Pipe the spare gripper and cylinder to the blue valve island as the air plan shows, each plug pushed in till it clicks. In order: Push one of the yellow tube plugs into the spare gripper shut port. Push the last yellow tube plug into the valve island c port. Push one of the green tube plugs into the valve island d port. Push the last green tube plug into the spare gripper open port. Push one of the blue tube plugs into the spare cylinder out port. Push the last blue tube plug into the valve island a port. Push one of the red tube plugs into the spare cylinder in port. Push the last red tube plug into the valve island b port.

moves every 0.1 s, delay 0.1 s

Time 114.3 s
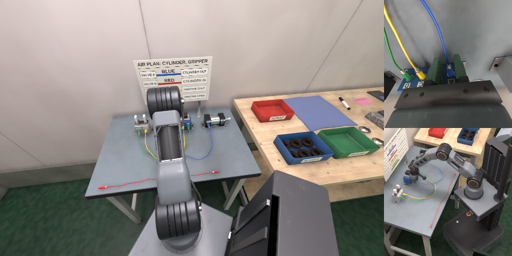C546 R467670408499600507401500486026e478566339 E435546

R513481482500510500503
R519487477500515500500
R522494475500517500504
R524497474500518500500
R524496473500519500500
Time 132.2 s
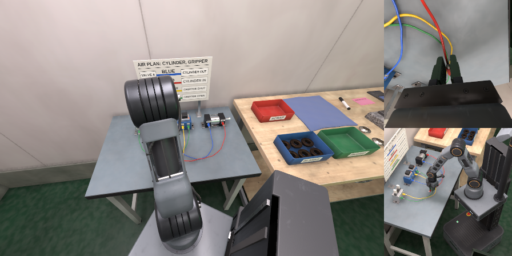C546 R460665362492600502467499406012e478546313 E435546

R507497522500518500500
R507498522500518500500
R508499523500517499500
R509500524500517499500
R508500524500518500500
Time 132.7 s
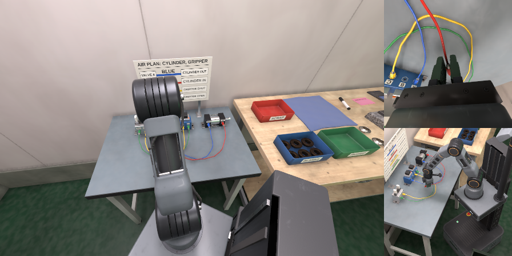C546 R465664374494600505437500422012e480549318 E435546

R508500524501518500500
R509500525501518500500
R509501525500518500500
R508502525500518500500
R507504524500517500500
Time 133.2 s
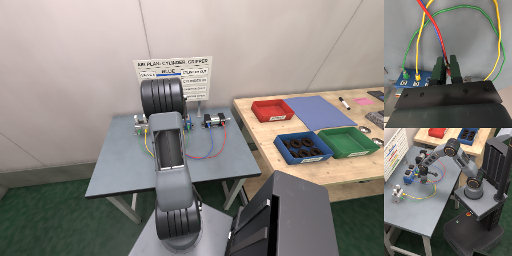C546 R469664388496600506414500448012e481553325 E435546

R507506523500517500500
R506510522501518499500
R505512520501518499500
R503512516500514500500
R503509512500510500500
